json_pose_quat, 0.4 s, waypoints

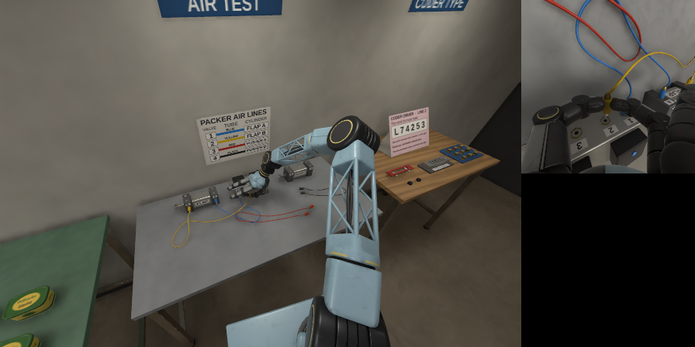R 806 41 59, 4 47 -88, -8 88 46, 6, tips 0 -17 157, 30 122 159, 0 12 159, -30 124 157. Base. Camera 22 181 916, 73 -19 -65, -26 -97 0
{"arm": {"position": [0.806, 0.041, 0.059], "rotation": [0.030, -0.031, 0.970, 0.240], "gripper": 0.006, "thumb": [0.000, -0.017, 0.157], "index": [0.030, 0.122, 0.159], "middle": [0.000, 0.012, 0.159], "ring": [-0.030, 0.124, 0.157]}, "base": [0.000, 0.000, 0.000]}

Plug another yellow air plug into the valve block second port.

{"arm": {"position": [0.818, 0.044, 0.046], "rotation": [0.030, -0.059, 0.967, 0.247], "gripper": 0.000, "thumb": [0.000, -0.003, 0.149], "index": [0.030, 0.127, 0.155], "middle": [0.000, -0.010, 0.145]}}
